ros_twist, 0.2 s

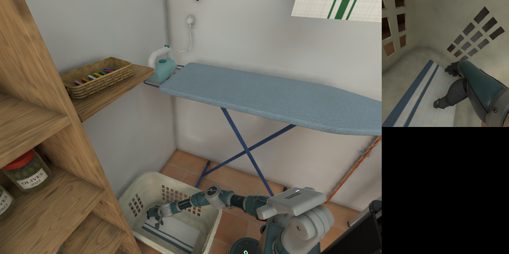R 694 -130 30, 2 2 -100, 100 1 2, 88, tips 15 -5 124, 21 98 126, 4 98 125, -12 98 122, -28 99 105. Camera 221 311 1320, 33 -70 -63, -91 -42 0

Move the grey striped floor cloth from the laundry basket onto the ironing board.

twist: {linear: {x: -0.002, y: 0.000, z: -0.005}, angular: {x: 0.00, y: 0.00, z: 0.00}}
gripper: {position: 0.087}
thumb: {thumb_x: 0.000, thumb_y: 0.000, thumb_z: 0.000}
index: {index_x: 0.000, index_y: 0.000, index_z: 0.000}
middle: {middle_x: 0.000, middle_y: 0.000, middle_z: 0.000}
ring: {ring_x: 0.000, ring_y: 0.000, ring_z: 0.000}
little: {little_x: 0.000, little_y: 0.000, little_z: 0.000}
